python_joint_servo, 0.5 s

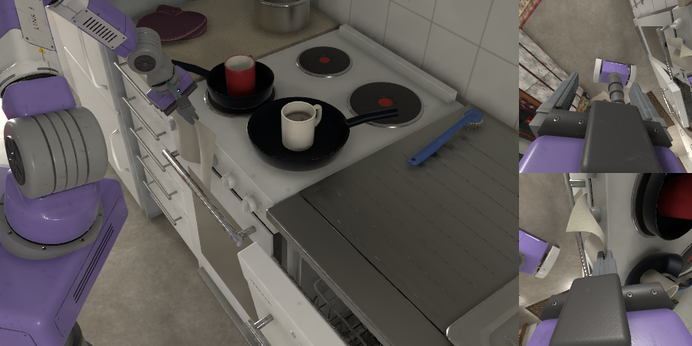R joints -47 70 -61 118 -91 -19 55, 471 -206 962, 30 -23 -93, 74 -55 38, 2. L joints -13 18 -7 99 -20 67 15, 439 190 1212, 0 0 -100, 0 -100 0, 94. Torso joints 355. Camera -465 -574 1723, 71 16 -69, 20 -98 -2
right.servo_j([-0.820, 1.219, -1.073, 2.058, -1.594, -0.323, 0.965])
right.gripper.move(0.002)
left.servo_j([-0.222, 0.307, -0.114, 1.730, -0.342, 1.168, 0.259])
left.gripper.move(0.094)
torso.move(0.355)

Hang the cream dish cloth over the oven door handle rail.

right.servo_j([-0.821, 1.220, -1.075, 2.058, -1.595, -0.325, 0.966])
right.gripper.move(0.004)
left.servo_j([-0.217, 0.307, -0.106, 1.728, -0.343, 1.172, 0.260])
torso.move(0.350)
